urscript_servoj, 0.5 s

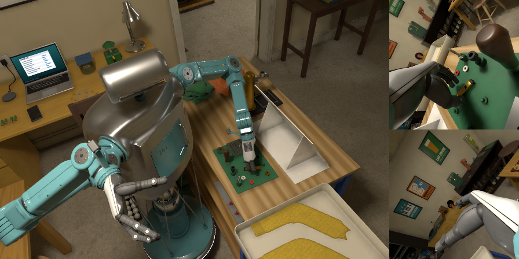R joints 31 103 25 137 -114 77 -12, 408 -357 641, 93 37 0, 35 -89 -29, 96, tips 15 -12 123, 21 106 124, 4 106 125. L joints 39 67 -71 120 42 -35 -3, 385 229 45, 21 12 -97, -48 88 0, 33, tips 15 -23 124, 24 -72 125, 6 -71 125. Torso joints 370. Base. Camera 695 -556 1223, -42 54 -73, 85 51 -11
servoj([0.5415, 1.7992, 0.4334, 2.3911, -1.9907, 1.3395, -0.2093]) # right
rq_move(0) # right
set_thumb([0.015, -0.012, 0.123]) # right
set_index([0.021, 0.106, 0.124]) # right
set_middle([0.004, 0.106, 0.125]) # right
servoj([0.6843, 1.1632, -1.2386, 2.0979, 0.7336, -0.6128, -0.0453]) # left
rq_move(167) # left
set_thumb([0.015, -0.023, 0.124]) # left
set_index([0.024, -0.072, 0.125]) # left
set_middle([0.006, -0.071, 0.125]) # left
set_torso([0.370])
set_base([0.000, 0.000, 0.0000])

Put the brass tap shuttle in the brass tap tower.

servoj([0.6658, 1.1271, -1.2550, 2.0229, 0.7251, -0.5691, -0.0753]) # left
rq_move(166) # left
set_base([0.000, 0.000, 0.0002])
